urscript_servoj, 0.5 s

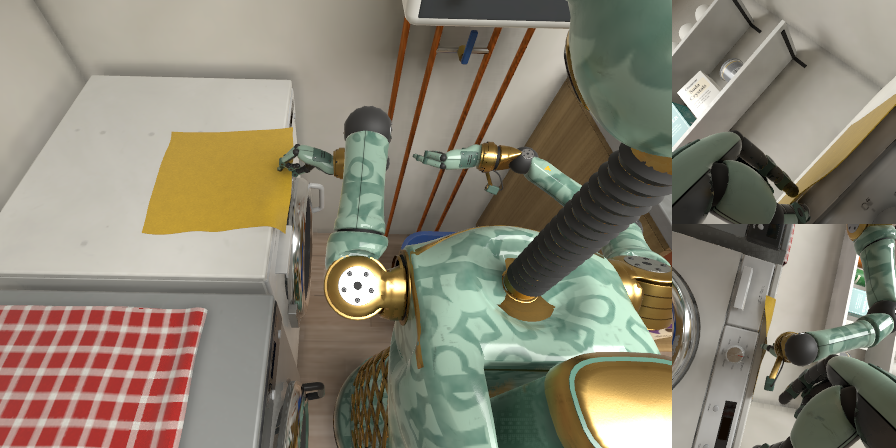R joints 54 36 120 86 136 38 48, 469 7 859, 64 64 -42, -52 77 38, 28, tips 13 11 104, 13 68 106, 5 37 62. L joints 114 -4 10 88 -85 -96 155, 415 325 859, 0 75 -66, 0 -66 -75, 3, tips 13 -26 104, 14 -47 106, 5 -37 62. Torso joints 573. Camera -115 217 1439, 56 -1 -83, 1 -100 2
servoj([0.9439, 0.6298, 2.0906, 1.5052, 2.3712, 0.6626, 0.8449]) # right
rq_move(165) # right
set_thumb([0.013, 0.011, 0.104]) # right
set_index([0.013, 0.068, 0.106]) # right
set_middle([0.005, 0.037, 0.062]) # right
servoj([1.9822, -0.0643, 0.1728, 1.5300, -1.4811, -1.6825, 2.7103]) # left
rq_move(244) # left
set_thumb([0.013, -0.026, 0.104]) # left
set_index([0.014, -0.047, 0.106]) # left
set_middle([0.005, -0.037, 0.062]) # left
set_torso([0.573])

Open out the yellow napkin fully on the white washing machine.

servoj([0.9443, 0.6285, 2.0907, 1.5027, 2.3714, 0.6637, 0.8443]) # right
rq_move(164) # right
set_index([0.013, 0.068, 0.105]) # right
servoj([1.9733, -0.0716, 0.1760, 1.5188, -1.4755, -1.6865, 2.7089]) # left
rq_move(255) # left
set_thumb([0.013, -0.036, 0.104]) # left
set_index([0.014, -0.043, 0.105]) # left
